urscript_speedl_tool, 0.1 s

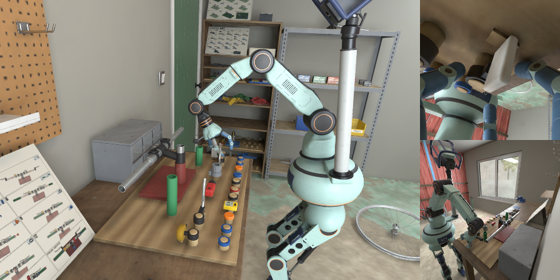R 87 483 1195, 54 84 -10, 18 0 98, 66, tips 0 -41 146, 36 20 147, -35 20 147. Base. Camera 1410, 2 34 94, 100 -5 0

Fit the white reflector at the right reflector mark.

speedl(in_tool([0.000, 0.000, 0.000, 0.00, 0.00, 0.00]), a=5)
rq_move(160)
set_thumb([0.000, 0.061, 0.000])
set_index([-0.056, -0.031, 0.000])
set_middle([0.056, -0.031, 0.000])
set_base([0.000, 0.000, 0.00])
